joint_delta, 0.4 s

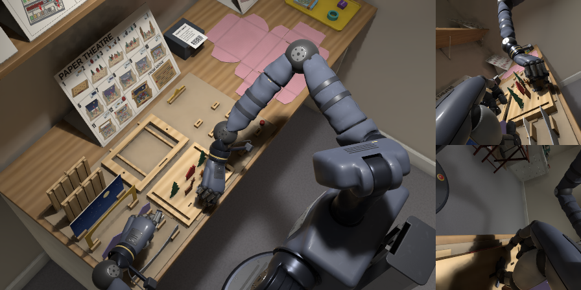R joints 107 22 -135 107 -10 24 44, 418 21 866, 29 38 -88, -75 66 4, 20, tips 13 24 124, 15 73 126, 6 44 72, -10 41 64, -22 39 59. L joints 14 58 -11 107 121 -67 -64, 444 217 947, 10 -52 -85, -17 83 -53, 18, tips 17 -24 106, 17 -70 108, 6 -43 74, -10 -40 66, -22 -39 60. Torso joints 662. Base. Camera 83 539 2194, 27 -45 -85, -80 -60 7

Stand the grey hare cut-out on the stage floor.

R503501500498501506502508t504492501i500499500m500500502r500499501l500500500 L501500499499500500500499t500500500i500500500m499500500r500500499l500500499 B500500500
